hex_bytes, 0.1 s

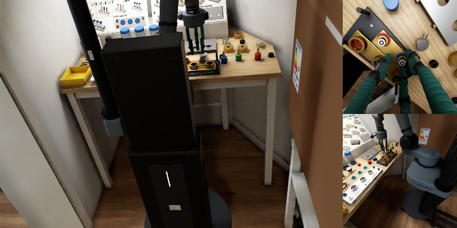R 20 727 1457, 0 100 0, 10 0 100, 43. Base. Camera 1632, -9 60 79, 99 15 0

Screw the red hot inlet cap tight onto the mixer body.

89686F8017FD7FF5A2987800800800
